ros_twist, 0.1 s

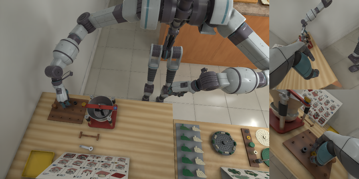R 461 -714 40, 0 1 -100, 97 25 0, 16, tips 21 39 153, 34 76 155, 8 75 154. L 414 23 225, -2 -2 -100, 2 100 -2, 23, tips 21 -28 153, 22 -88 154, 9 -54 93. Base. Camera 916 -216 1113, -50 -2 -87, -9 100 3

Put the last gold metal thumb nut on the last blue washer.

right_twist: {linear: {x: 0.016, y: 0.024, z: 0.167}, angular: {x: 0.00, y: 0.00, z: 0.17}}
right_gripper: {position: 0.001}
right_thumb: {thumb_x: 0.000, thumb_y: 0.000, thumb_z: 0.000}
right_index: {index_x: 0.000, index_y: 0.000, index_z: 0.000}
right_middle: {middle_x: -0.007, middle_y: -0.019, middle_z: -0.003}
left_twist: {linear: {x: 0.000, y: 0.000, z: 0.000}, angular: {x: 0.00, y: 0.00, z: 0.00}}
left_gripper: {position: 0.023}
left_thumb: {thumb_x: 0.000, thumb_y: 0.000, thumb_z: 0.000}
left_index: {index_x: 0.000, index_y: 0.000, index_z: 0.000}
left_middle: {middle_x: 0.000, middle_y: 0.000, middle_z: 0.000}
cmd_vel: {linear: {x: 0.000, y: 0.000}, angular: {z: 0.00}}
